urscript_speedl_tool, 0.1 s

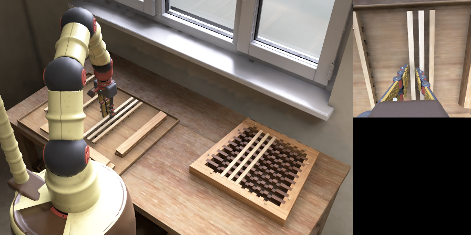R -301 1350 1473, 0 100 0, 80 0 -61, 20. Base. Camera 1388, 0 68 73, 100 0 0

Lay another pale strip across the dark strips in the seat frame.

speedl(in_tool([-0.003, -0.004, 0.000, 0.00, 0.00, 0.00]), a=5)
rq_move(237)
set_base([0.000, 0.000, 0.00])
